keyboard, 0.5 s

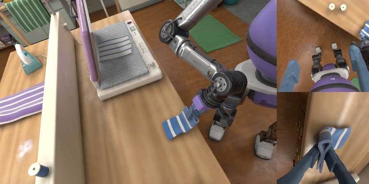R 87 591 299, -44 90 1, -87 -42 -27, 5. L 262 266 75, 0 100 0, -88 0 47, 100. Camera 657, -16 79 59, 98 20 0

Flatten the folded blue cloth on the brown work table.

R> a33 r8 s9 i4 l20 x5
